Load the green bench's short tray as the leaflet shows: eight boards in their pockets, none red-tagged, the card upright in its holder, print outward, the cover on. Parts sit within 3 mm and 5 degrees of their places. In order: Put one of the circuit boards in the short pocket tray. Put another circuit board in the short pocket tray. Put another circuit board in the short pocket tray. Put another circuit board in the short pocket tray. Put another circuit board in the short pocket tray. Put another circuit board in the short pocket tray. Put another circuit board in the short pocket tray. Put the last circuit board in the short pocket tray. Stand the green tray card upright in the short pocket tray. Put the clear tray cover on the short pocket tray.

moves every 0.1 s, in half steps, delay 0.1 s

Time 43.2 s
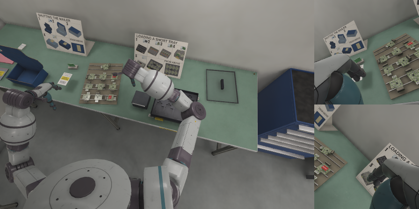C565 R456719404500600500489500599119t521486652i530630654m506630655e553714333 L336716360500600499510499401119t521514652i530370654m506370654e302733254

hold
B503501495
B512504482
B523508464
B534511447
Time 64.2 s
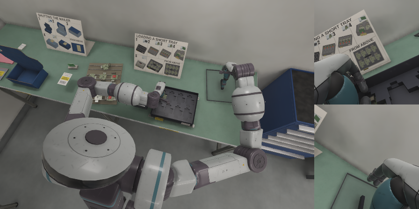C565 R612719400500600500524500597119t521486652i530630654m506630655e616704268 L509766400515595527486529405004t524460633i527426636m509445582e383717380

Li499496500m500500506
Lm500500503
hold
L501494502
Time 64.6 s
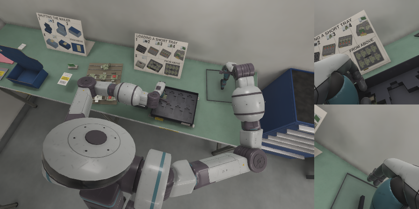C565 R612719400500600500524500597119t521486652i530630654m506630655e616704268 L509766400515595527486529405007t524461633i526423635m509446589e383717380

L497480503499504503500
L486462509499510504500m500500501e477466508
L470446517498514507500i500501500m500500502e455448510
L448444532496520508500m500500503e427440503
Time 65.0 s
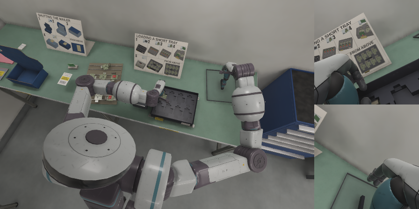C565 R612719400500600500524500597119t521486652i530630654m506630655e616704268 L507761401515595527482529406007t524461633i526422635m509446590e381715381

L425452546495524510500e397438493
L403470561495526510500e375442480
L389486568495526510500e364448467
L382498573495528508500e366452455
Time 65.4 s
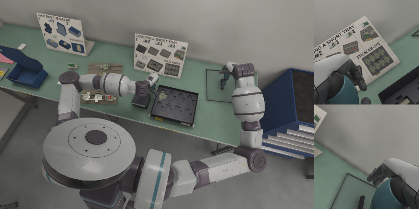C565 R612719400500600500524500597119t521486652i530630654m506630655e616704268 L492753411511597522465525410006t524461633i526423635m509446592e363702380

L380500574495528508500m500500501e373452449
L378500574495528508500e386452446
L380502574493528509500e400456447
L379500576493528509500e413456449
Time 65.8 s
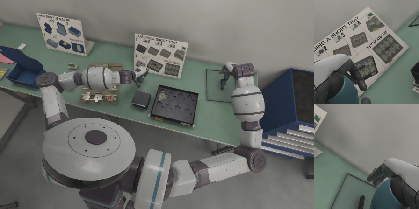C565 R612719400500600500524500597119t521486652i530630654m506630655e616704268 L468753425508598517447519417006t524461633i526423635m509446593e339693371

L381500576492528507500e427460452
L378500574494526507500e439462456
L380502574494526507500e450466463
L380502574492528507500
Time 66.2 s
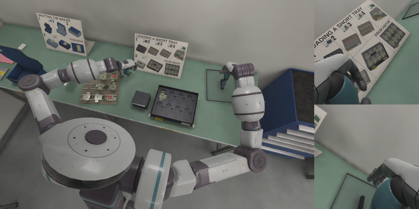C565 R612719400500600500524500597119t521486652i530630654m506630655e616704268 L443753439505599512431512428006t524461633i526423635m509446593e324685361

L383500575492528507500
L383498575491528505500
L382502573491528505500
L382502573493528505500e507510506
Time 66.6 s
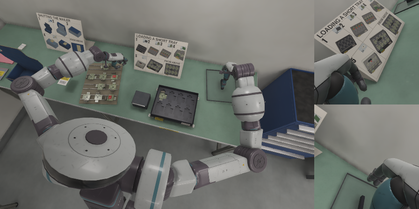C565 R612719400500600500524500597119t521486652i530630654m506630655e616704268 L419753453503600506419506442006t524461633i526423635m509446593e318682357

L386502572494528507500
L398510565494524507500
L417522554493520505500
L440536539497514503500
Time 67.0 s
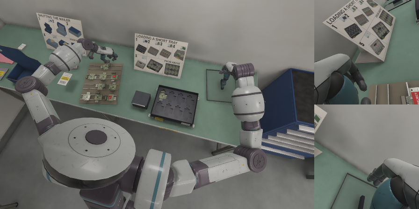C565 R612719400500600500524500597119t521486652i530630654m506630655e616704268 L397754467501600501410501457006t524461633i526423635m509446593e321685359

L460544525e521514516
L479540512e512510509
L489528506
L496518499499500503500
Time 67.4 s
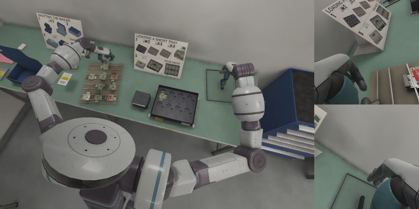C565 R612719400500600500524500597119t521486652i530630654m506630655e616704268 L389762471500600500408500462006t524461633i526423635m509446593e325689362

hold
hold
hold
L500506500
L500512500
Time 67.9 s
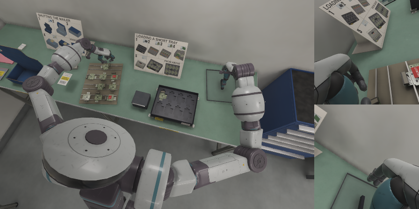C565 R612719400500600500524500597119t521486652i530630654m506630655e616704268 L389763471499600499408499462006t524461633i526423635m509446593e326690362

L500522500
L501528502502500499500
L501532502
L501528502
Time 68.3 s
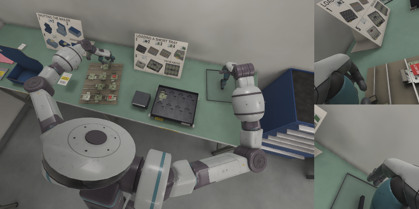C565 R612719400500600500524500597119t521486652i530630654m506630655e616704268 L389767471499600500408499462006t524461633i526423635m509446593e326691362

L502524499
L502518499
L500512500
L498506501
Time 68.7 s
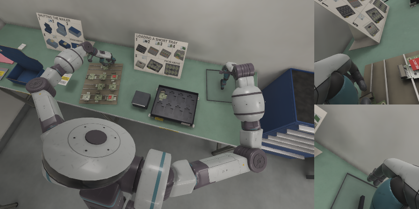C565 R612719400500600500524500597119t521486652i530630654m506630655e616704268 L389772471499600500408499462006t524461633i526423635m509446593e327694362

hold
L500502500
Lt500497500i500504500
Lt500495500i500505500
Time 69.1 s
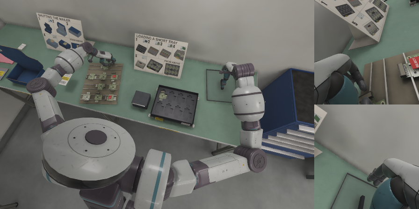C565 R612719400500600500524500597119t521486652i530630654m506630655e616704268 L389773471499600500408499462006t524461633i526423635m509446593e327694362

Li501505500
Lt500497500i501505500
Lt500497500i500505500
Lt500501500i500501500
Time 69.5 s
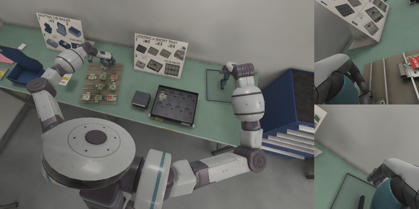C565 R612719400500600500524500597119t521486652i530630654m506630655e616704268 L389773472499600500408499462000t524457633i527429636m509446593e327694362

Lt501499499i501502498m500500498
Lt501498498i501503497m500501496
Lt501496498i501504498
Lm500500496
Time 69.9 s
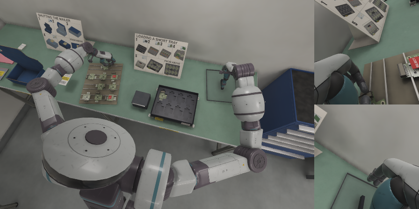C565 R612719400500600500524500597119t521486652i530630654m506630655e616704268 L389773471499600500408499462000t524457633i527429635m509446590e327694362

Lt500496499m500500496
Lm500500496
Lm500500496
hold
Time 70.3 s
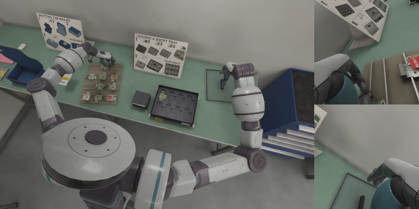C565 R612719400500600500524500597119t521486652i530630654m506630655e616704268 L389773471499600500408499462000t524457633i528429636m509446585e327694362

L500498500m500499497
L500494500
L500486500
L500476500
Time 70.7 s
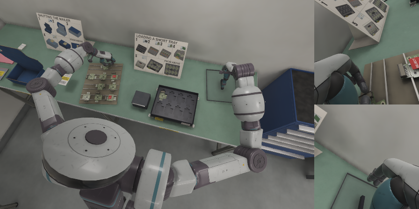C565 R612719400500600500524500597119t521486652i530630654m506630655e616704268 L389772471499600500408499462000t524457633i528429636m509445582e327694362

L502458499500498500500e490474495
L504436499502494499500e482464492
L505406496504488499500e470456483
L506386493504484499500e469452479
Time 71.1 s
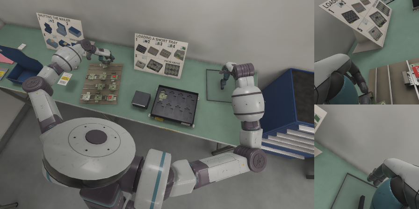C565 R612719400500600500524500597119t521486652i530630654m506630655e616704268 L389763471499600501409500459000t524457633i528430636m509445582e325690362

L514374491506480498500e468448478
L526376484506478498500e470448477
L547402472506478498500e472458476
L570430459507478495500e475468477
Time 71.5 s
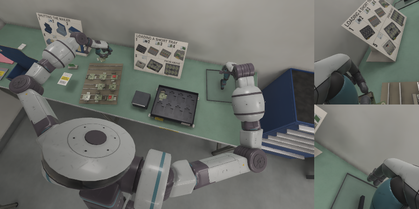C565 R612719400500600500524500597119t521486652i530630654m506630655e616704268 L393739469500600505416503447000t524457634i528430636m509445582e318680357

L597464445507478495500e484476485
L613486435507478495500e493482494
L625496429505478496500
L627500428505476496500
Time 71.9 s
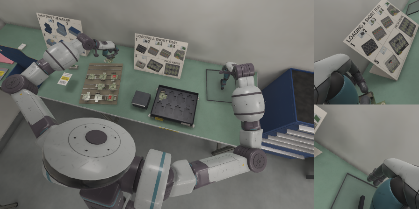C565 R612719400500600500524500597119t521486652i530630654m506630655e616704268 L413732459502599510425508435000t524457634i528430636m509445582e315674354

L629500427506476493500
L627502428506478493500e538498533
L625500429506478493500e546498539
L625500429507478495500e560502548
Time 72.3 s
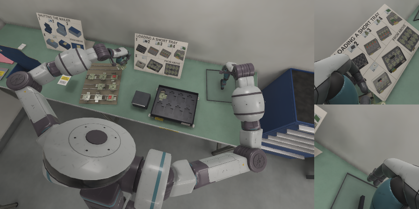C565 R612719400500600500524500597119t521486652i530630654m506630655e616704268 L439732444503599514436513424000t524457634i528430636m509445582e320674358

L627502428506478493500e573510554
L627504428506478493500e583514559
L626496430506476493500e599512562
L625500429506476493500e613512563
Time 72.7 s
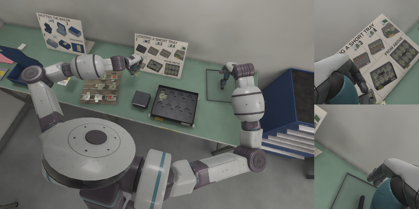C565 R612719400500600500524500597119t521486652i530630654m506630655e616704268 L464731431505598519450519416000t524457634i528430636m509445582e333675369

L627500428506478493500e625512561
L627502428506478493500e638514558
L627500428506478493500e651514551
L626502426506478493500e661516543
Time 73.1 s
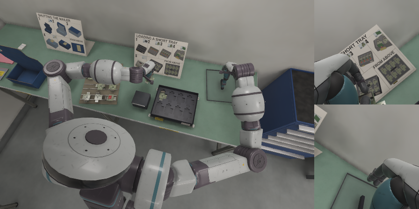C565 R612719400500600499524500597119t521486652i530630654m506630655e616704268 L490731417506597524465524410000t524457634i528430636m509445582e357678381

L625500429506478493500e665514533
L621506430504480494500t501496498i500503499m500499499e663518521
L606514440504482494500e646520510
L585528452505486496500e618526502
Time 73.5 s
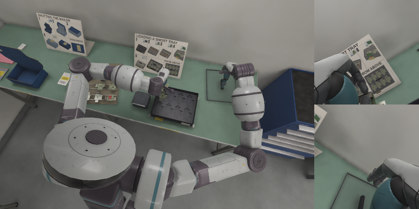C565 R612719400500600499524501597119t521486652i530630654m506630655e616704268 L515732403507596528480529406000t524457633i527430636m509445581e388681388

L553546470e578534497
L531556485502496499500e545536494
L512570491e521540494
L509572495e515540494
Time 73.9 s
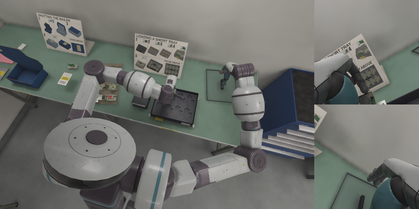C565 R612719400500600500524500597119t521486652i530630654m506630655e616704268 L525741397507595530485531406000t524457633i527429636m509444581e406687388

L507570495e509538495
L507558495e509532495
L503540497e505522496
L502528499e503516497
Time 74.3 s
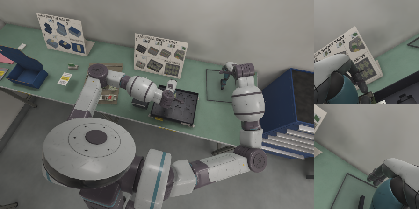C565 R612719400500600500524500597119t521486652i530630654m506630655e616704268 L526754396507595530485531406000t524457633i527429636m509444581e409694387

hold
hold
L499502498
hold
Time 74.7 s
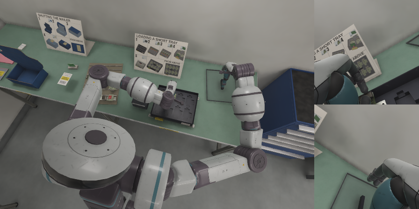C565 R612719400500600500524500597119t521486652i530630654m506630655e616704268 L527756396507595530485531406000t524457633i527429636m509444581e409696386

hold
L498502501499502496500
L498506501498502494500
L496512501496504489500
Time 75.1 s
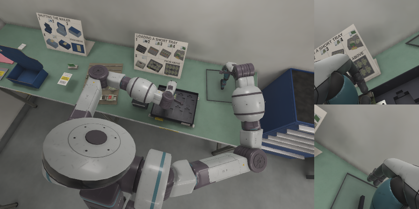C565 R612719400500600500524500597119t521486652i530630654m506630655e616704268 L527757396509595530485531406000t524457633i527429636m509444581e408697386

L497514499496508484500
L496518499496508484500
L497520499497506486500e470516498
L500520500
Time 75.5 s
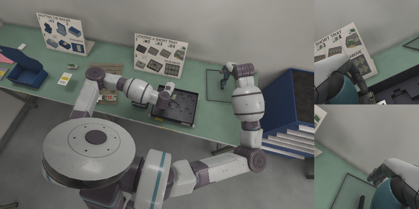C565 R612719400500600500524500597119t521486652i530630654m506630655e616704268 L526760396518595527484530406000t524457633i527429636m509444581e402700386

L501518502499502496500
L500518500
L498518501
L500516500
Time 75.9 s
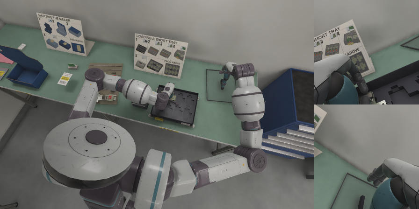C565 R612719400500600500524500597119t521486652i530630654m506630655e616704268 L526764396521594526483529406000t524457633i527429636m509444581e400703386

L500514500
L502510499
L500506500
L500502500
